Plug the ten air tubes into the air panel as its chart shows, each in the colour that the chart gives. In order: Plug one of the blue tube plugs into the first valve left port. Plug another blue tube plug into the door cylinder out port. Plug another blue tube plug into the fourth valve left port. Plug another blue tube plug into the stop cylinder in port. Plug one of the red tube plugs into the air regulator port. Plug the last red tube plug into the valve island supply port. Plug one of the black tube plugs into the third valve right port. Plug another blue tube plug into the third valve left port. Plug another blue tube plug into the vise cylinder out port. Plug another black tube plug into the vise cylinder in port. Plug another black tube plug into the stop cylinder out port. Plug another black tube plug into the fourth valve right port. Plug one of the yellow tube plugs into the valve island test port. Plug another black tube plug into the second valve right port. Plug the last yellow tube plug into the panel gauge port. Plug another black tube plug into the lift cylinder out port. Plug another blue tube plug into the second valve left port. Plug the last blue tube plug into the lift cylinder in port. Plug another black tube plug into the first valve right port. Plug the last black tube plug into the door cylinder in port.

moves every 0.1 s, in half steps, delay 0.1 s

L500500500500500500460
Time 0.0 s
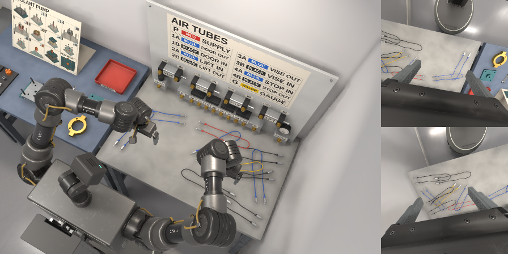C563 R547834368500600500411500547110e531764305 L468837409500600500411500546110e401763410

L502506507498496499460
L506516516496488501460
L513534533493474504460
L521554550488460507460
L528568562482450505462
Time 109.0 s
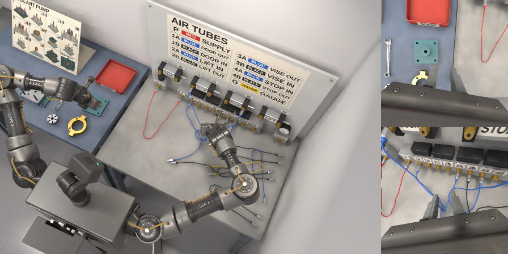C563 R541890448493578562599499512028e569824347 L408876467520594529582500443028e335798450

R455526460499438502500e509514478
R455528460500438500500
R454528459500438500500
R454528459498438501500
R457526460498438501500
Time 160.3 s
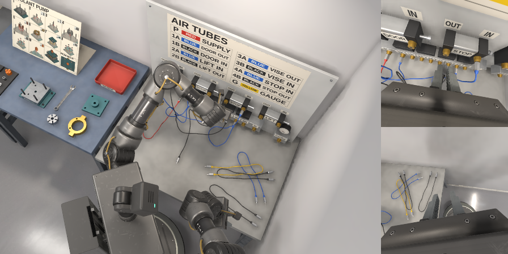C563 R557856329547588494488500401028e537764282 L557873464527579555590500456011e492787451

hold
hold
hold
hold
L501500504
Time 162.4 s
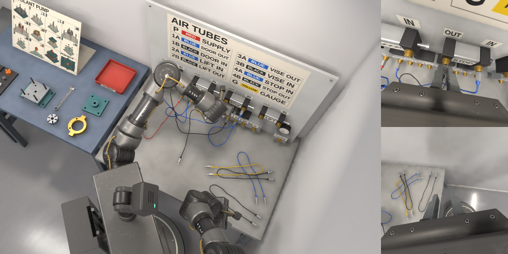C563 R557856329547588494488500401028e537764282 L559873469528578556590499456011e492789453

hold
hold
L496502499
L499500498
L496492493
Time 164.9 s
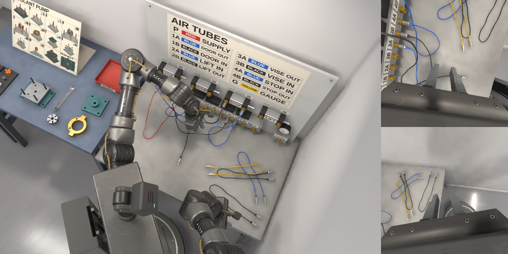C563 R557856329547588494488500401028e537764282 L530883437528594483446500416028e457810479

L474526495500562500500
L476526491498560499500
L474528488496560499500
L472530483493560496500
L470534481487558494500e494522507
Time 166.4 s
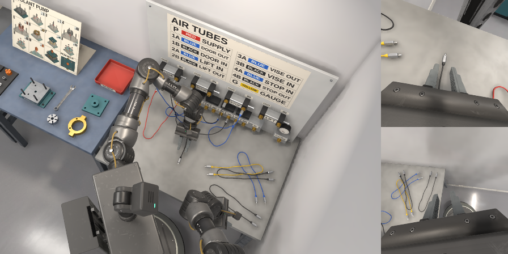C563 R557856329547588494488500401028e537764282 L510912425478578441407500535028e469829482

hold
hold
L498504491
L495510480
L491522466
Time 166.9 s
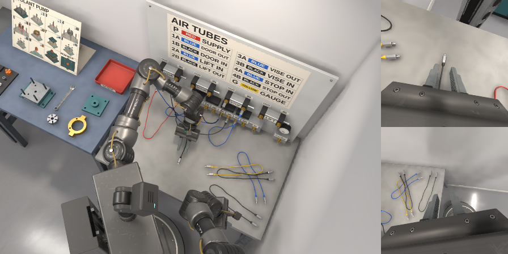C563 R557856329547588494488500401028e537764282 L509913423478578441407500536028e470830482

L487530459
L488532463
L491530474
L496524486
L497516495
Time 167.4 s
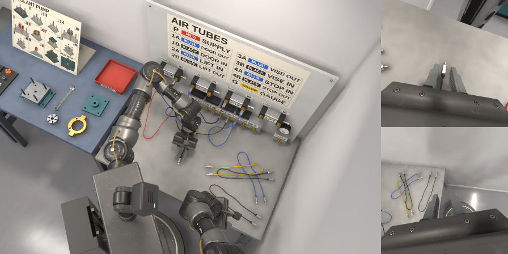C563 R557856329547588494488500401028e537764282 L507921415477578441407500536028e473835481

L500508500
L500502500500500500472
hold
hold
hold
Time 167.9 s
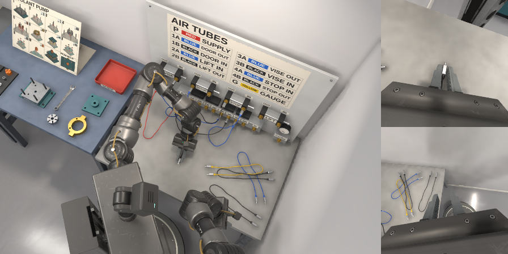C563 R557856329547588494488500401028e537764282 L507922415478578441407500536013e473835481

L499498502
L502490507
L504478514
L513458527500496500500
L520440539500492500500e474464503
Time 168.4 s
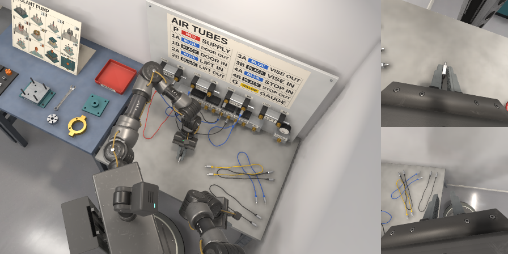C563 R557856329547588494488500401028e537764282 L508917418478578441406500535013e471833482

L528434539500480500500
L531438530500468500500
L532444518501454498500
L533450510499444496500
L534458506499440496500
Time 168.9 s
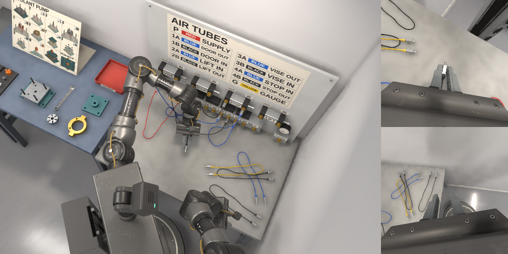C563 R557856329547588494488500401028e537764282 L516902425500578437400502503013e456829484

L538464505499440498500
L544468505501440496500
L548470506501438496500
L550474506501438496500e480496498
L552476507501440496500
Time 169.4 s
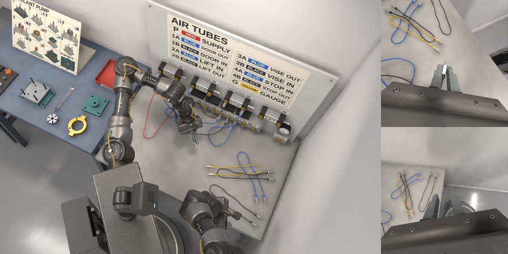C563 R557856329547588494488500401028e537764282 L528894427535578448414504450013e445832485

L554478508501440496500
L553480505501440498500
L553478505502438499500
L553478505502438499500
L554476508504438499500e578444481
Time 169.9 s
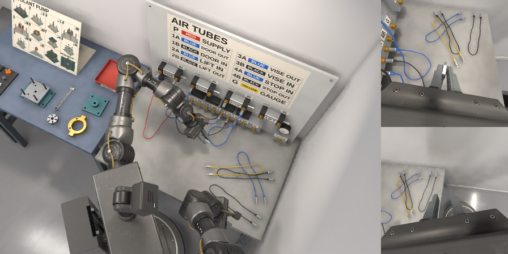C563 R557856329547588494488500401028e537764282 L541888429558578475453507412013e453826484

L555476506504438499500e596430470
L555478506504438499500e612422453
L555480506504438499500e620418437
L552480507504440499500e619416420
L552478509504438501500
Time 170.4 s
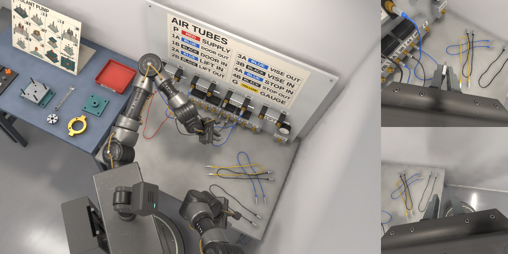C563 R557856329547588494488500401028e537764282 L556882430563577511506509401013e481807471

L551480511504438501500
L552486509504438501500e603436382
L550502515503438503500e595454382
L549520525503438503500e591488395
L545552538503438503500e588528420
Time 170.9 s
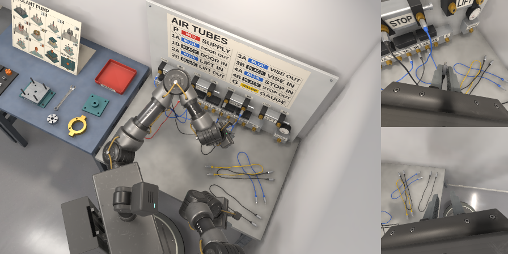C563 R557856329547588494488500401028e537764282 L569881434546577544557512419013e507794443

L542576550503440503500e587548423
L542588556503442503500e580566434
L539582551501450502500e569578449
L532572547502464501500
L525556543500478500500
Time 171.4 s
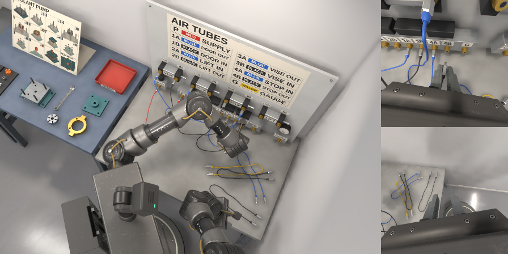C563 R557856329547588494488500401028e537764282 L580901446520577561587515453013e525811429

L515538534e514548508
L508524523500498500500
L502512513
hold
hold
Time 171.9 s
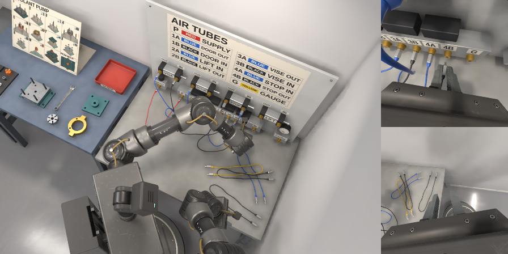C563 R557856329547588494488500401028e537764282 L583907452517577562589515457013e527818430

hold
L503500505
L507500510
L508502515
L509500517
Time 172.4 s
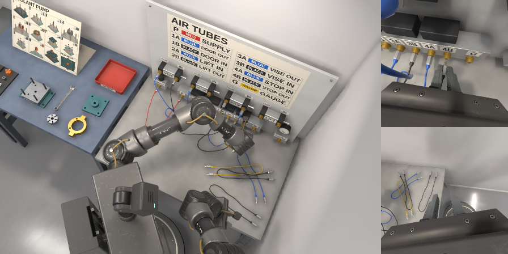C563 R557856329547588494488500401028e537764282 L584907454517577562589515457013e527818431

L509500519
L509498519
L509498517
L511498520
hold
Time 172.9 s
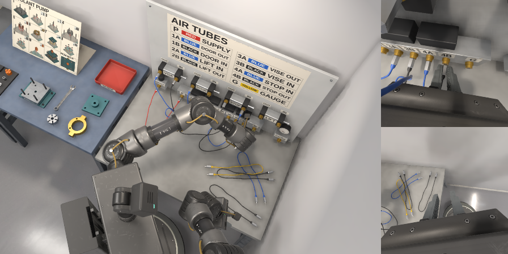C563 R556856329547588494488500401028e537764282 L585907457516578561589515457013e527820431

L505498510
L501498502
L499498498
L497498495
hold
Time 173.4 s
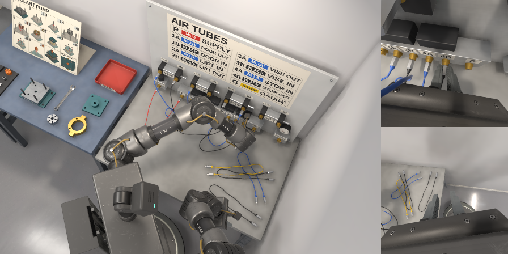C563 R557856330547588494488500401028e537764282 L585907457517577562589515457013e527819431

hold
L497498495500500500516
hold
hold
hold
hold
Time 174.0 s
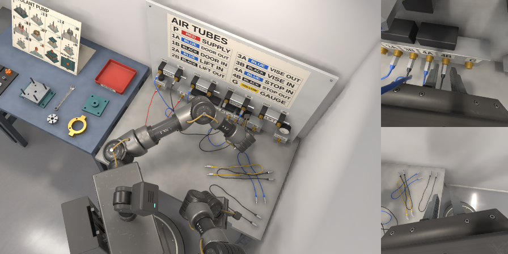C563 R557856329547588494488500401028e537764282 L585907456518576562589515456029e527819431

hold
hold
L498494493
L492484483498498499500
L487470467487496494500
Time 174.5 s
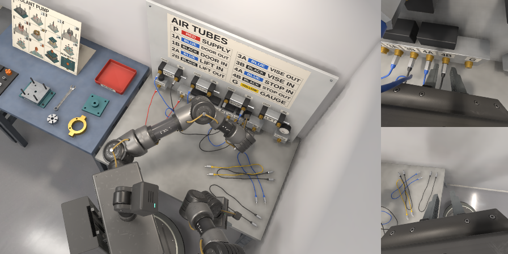C563 R557856329547588494488500401028e537764282 L585905455517577562589514457029e527818431

L482456455476490489500
L475434445465480485500
L470418439456470487500e450428529
L464412437452464486500e442422527
L462416437452458486500e440436533
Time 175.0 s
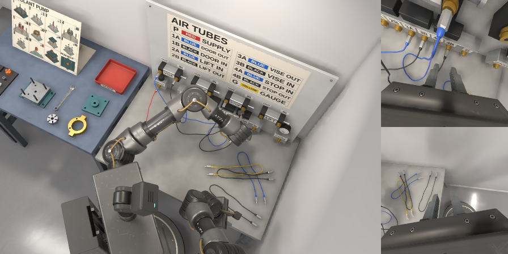C563 R557856329547588494488500401028e537764282 L578889441518590539596492475029e516802439

L465436442458454486500e452458528
L470464452470450487500e470468510
L474492461482446491500e490484497
L477508466490444493500e504488485
L476518468493442496500e511492476
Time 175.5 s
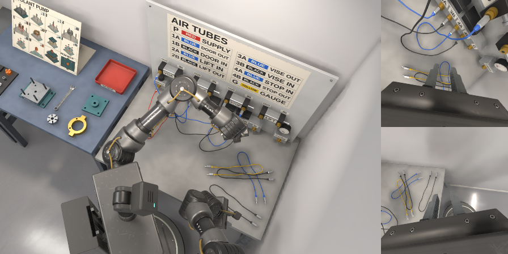C563 R557856329547588494488500401028e537764282 L570881429515596524595479523029e509795441

L475518470495440496500e516498475
L477516472497442497500e517498472
L478518477499442498500e518494468
L477518479500440500500e520500468
L478518477499438502500e520500466
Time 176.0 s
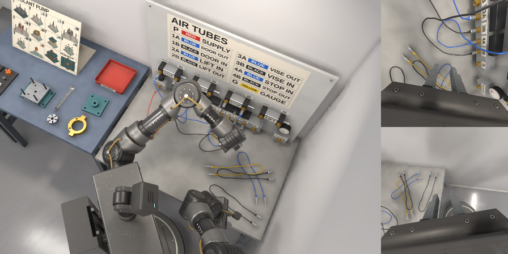C563 R557856329547588494488500401028e537764282 L564885422504596527569478569029e514794433

L478520477498440508500e524506467
L477520479497440512500e524516474
L474524476495440517500e528518469
L473528471496440522500e530526467
L474538469494442527500e537538467
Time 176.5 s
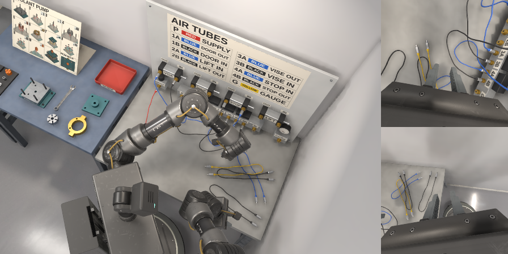C563 R557856329547588494488500401028e537764282 L557891415479596520525485596029e521798424

L472552473491444531500e539552474
L476572483489448532500
L482584489487454530500
L491572495484466525500
L497550497485480516500
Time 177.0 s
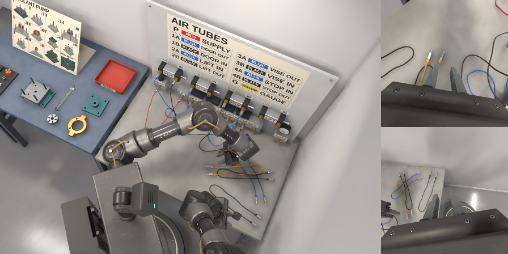C563 R557856329547588494488500401028e537764282 L552909411450586495484496599029e531817421

L499524498490492507500
hold
L500498500500500500500
hold
hold
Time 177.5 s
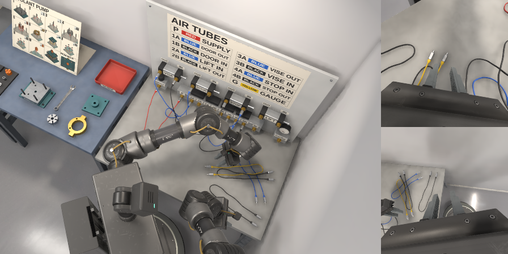C563 R557856329547588494488500401028e537764282 L552912411447584489480500598029e532821421

L487512496500512500500
L471524493500524500500
L459536490500532500500
L455540489500534500500
L469536491500524500500
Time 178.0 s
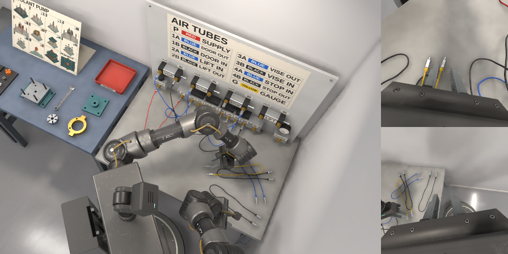C563 R557856329547588494488500401028e537764282 L545918409446584500501500600029e532823423

L488526499
L498514499500502500500
L500504500500500500472
hold
hold
hold
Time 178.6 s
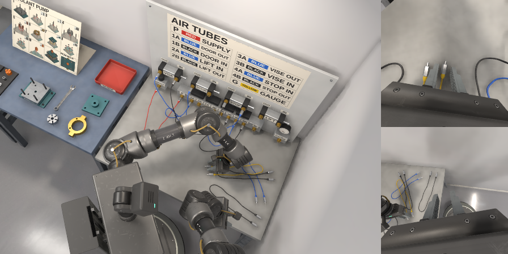C563 R557856329547588494488500401028e537764282 L543922409446584503505500600029e532825423

hold
hold
hold
hold
hold
L506490500
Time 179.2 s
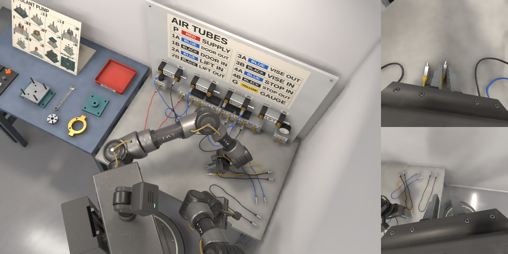C563 R557856329547588494488500401028e537764282 L543922409446584503505500600013e532825423

L515478498
L532454497501502498500e505466462
L545432496501506496500
L549410498499516489500
L544402500497526482500
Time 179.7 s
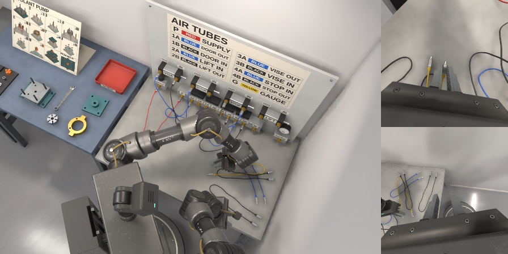C563 R557856329547588494488500401028e537764282 L552908408449586505511500599013e532815414

L538410511496538478500
L536432519495546476500
L540454526492552477500
L544468527489556480500
L542478527491558487500e485478508
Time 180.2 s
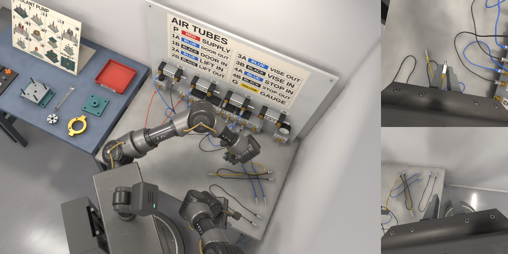C563 R557856329547588494488500401028e537764282 L562892413472595516550500586013e525798414

L541482524496558493500e494494505
L537486521499560496500e501500496
L536488519501562498500e501500496
L534488520502562501500e500496494
L535488523502562501500e501498496
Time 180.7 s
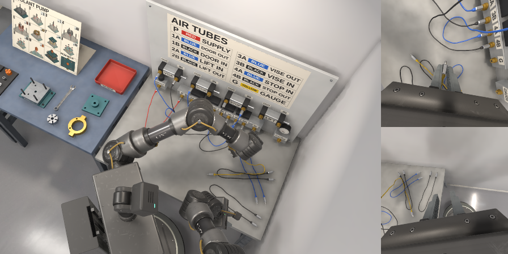C563 R557856329547588494488500401028e537764282 L572888419486596525588500548013e524797414

L536488525506560502500e501500496
L538490526508560502500e501502498
L542492529510560501500e501504504
L542498533513560500500e501512517
L541516543517556499500e503520524
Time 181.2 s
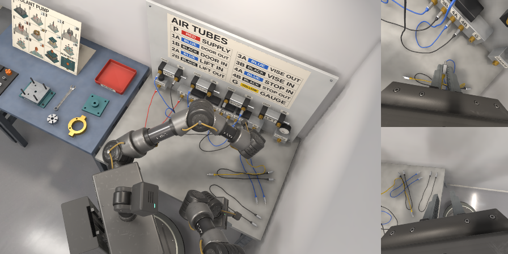C563 R557856329547588494488500401028e537764282 L583886426502593536600500494013e525798415

L539540551520550495500e509536534
L539566553523544492500e514558546
L539580553523538492500e515576550
L534576554517526492500e512572543
L528560548510514495500e508566538
